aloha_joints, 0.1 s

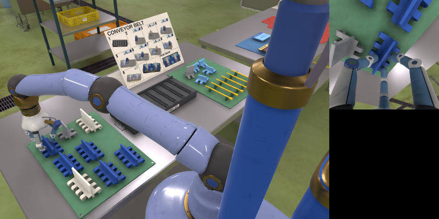R joints -17 66 13 40 -12 74 -65, 661 231 38, 1 0 -100, -1 100 0, 33, tips 0 -25 147, 21 13 146, -21 12 147. Torso joints 530. Base. Camera -131 369 725, 56 -54 -62, -69 -72 0
[-0.288, 1.148, 0.231, 0.704, -0.217, 1.299, -1.134, 0.23, 0.000, -0.025, 0.147, 0.021, 0.013, 0.146, -0.021, 0.012, 0.147, 0.530, 0.000, 0.000, 0.000]

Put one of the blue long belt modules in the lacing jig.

[-0.287, 1.151, 0.231, 0.714, -0.217, 1.284, -1.133, 0.24, 0.000, -0.025, 0.147, 0.021, 0.013, 0.146, -0.021, 0.012, 0.147, 0.530, 0.000, 0.000, 0.000]
